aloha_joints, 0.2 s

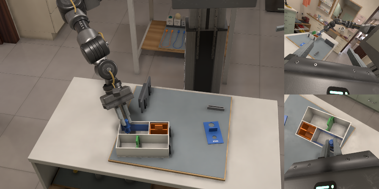R joints 73 57 -90 93 -43 -8 -96, 613 -347 952, 45 31 -84, 58 -81 1, 13. L joints 0 56 6 127 -48 33 -106, 391 235 1145, 19 -98 -7, -94 -20 27, 110. Torso joints 829. Camera 1471 -172 1918, -72 -9 -69, -6 100 -6
[-0.008, 0.978, 0.105, 2.211, -0.830, 0.575, -1.844, 1.00, 1.279, 0.986, -1.563, 1.623, -0.758, -0.146, -1.671, 0.11, 0.829]

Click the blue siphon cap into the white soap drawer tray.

[-0.008, 0.978, 0.106, 2.211, -0.830, 0.575, -1.844, 1.00, 1.273, 0.985, -1.564, 1.619, -0.751, -0.147, -1.675, 0.00, 0.829]
